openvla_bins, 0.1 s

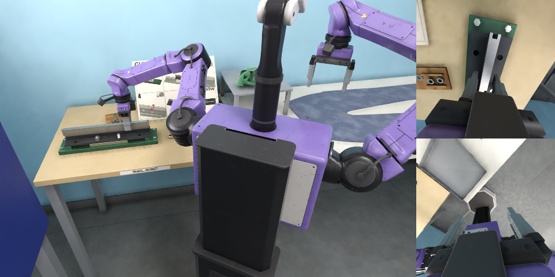R 376 -171 889, 1 83 56, 91 23 -35, 94. L -354 -58 1242, 1 83 56, 18 55 -81, 34. Base. Camera 1527, -1 -83 -56

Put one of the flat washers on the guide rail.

128 128 128 128 128 128 255 127 119 122 127 127 127 92 128 128 128
